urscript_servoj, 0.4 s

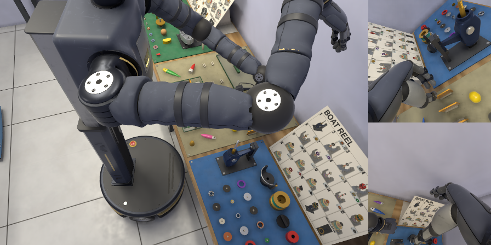R joints 101 16 -73 85 -115 97 -115, 592 -9 1305, 0 0 -100, 100 0 0, 96, tips 15 -12 123, 21 106 124, 4 106 125, -13 107 122, -28 104 102. L joints 45 16 -62 67 68 -52 -37, 559 -1 854, 0 0 -100, -32 95 0, 12, tips 15 -33 124, 24 -60 125, 6 -60 125, -10 -40 66, -22 -39 59. Torso joints 818. Base. Camera 225 -563 1764, 2 53 -85, 100 1 3
servoj([1.7697, 0.2716, -1.2756, 1.4913, -2.0154, 1.6890, -2.0134]) # right
rq_move(0) # right
set_thumb([0.015, -0.012, 0.123]) # right
set_index([0.021, 0.106, 0.124]) # right
set_middle([0.004, 0.106, 0.125]) # right
set_ring([-0.013, 0.107, 0.122]) # right
set_little([-0.028, 0.104, 0.102]) # right
servoj([0.7873, 0.2790, -1.0745, 1.1714, 1.1805, -0.9144, -0.6526]) # left
rq_move(224) # left
set_thumb([0.015, -0.033, 0.124]) # left
set_index([0.024, -0.060, 0.125]) # left
set_middle([0.006, -0.060, 0.125]) # left
set_ring([-0.010, -0.040, 0.066]) # left
set_little([-0.022, -0.039, 0.059]) # left
set_torso([0.818])
set_base([0.000, 0.000, 0.0000])

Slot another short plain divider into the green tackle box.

servoj([0.7620, 0.2561, -1.0720, 1.0993, 1.1951, -0.8728, -0.7203]) # left
set_base([0.000, 0.000, 0.0002])
